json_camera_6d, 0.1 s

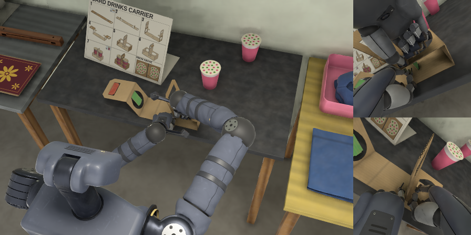R 15 21 1533, -9 75 66, 33 -60 73, 0, tips 33 78 94, 29 111 121, 5 40 64, -10 37 59, -22 37 54. L -33 50 1583, 7 44 89, -13 89 -43, 0, tips 33 -78 94, 29 -110 122, 5 -40 64, -10 -38 59, -22 -38 55. Base. Camera 2104, -4 -59 -81
{"right": {"position": [0.015, 0.021, 1.533], "rotation": [-0.939, -0.282, 0.196, 0.332, -0.600, 0.728], "gripper": 0.000, "thumb": [0.033, 0.078, 0.094], "index": [0.029, 0.111, 0.121], "middle": [0.005, 0.040, 0.064], "ring": [-0.010, 0.037, 0.059], "little": [-0.022, 0.037, 0.054]}, "left": {"position": [-0.033, 0.050, 1.583], "rotation": [0.990, 0.082, -0.118, -0.125, 0.892, -0.434], "gripper": 0.000, "thumb": [0.033, -0.078, 0.094], "index": [0.029, -0.110, 0.122], "middle": [0.005, -0.040, 0.064], "ring": [-0.010, -0.038, 0.059], "little": [-0.022, -0.038, 0.055]}, "base": [0.000, 0.000, 0.000]}

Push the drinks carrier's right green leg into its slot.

{"right": {"position": [0.016, 0.025, 1.538], "rotation": [-0.939, -0.279, 0.201, 0.333, -0.590, 0.736], "gripper": 0.000, "thumb": [0.033, 0.075, 0.099], "index": [0.030, 0.110, 0.121], "middle": [0.005, 0.040, 0.064], "ring": [-0.010, 0.037, 0.059], "little": [-0.022, 0.038, 0.054]}, "left": {"position": [-0.032, 0.052, 1.586], "rotation": [0.990, 0.086, -0.114, -0.128, 0.886, -0.445], "gripper": 0.000, "thumb": [0.033, -0.078, 0.095], "index": [0.029, -0.107, 0.123], "middle": [0.005, -0.040, 0.064], "ring": [-0.010, -0.037, 0.059], "little": [-0.022, -0.038, 0.055]}, "base": [0.000, 0.000, 0.000]}
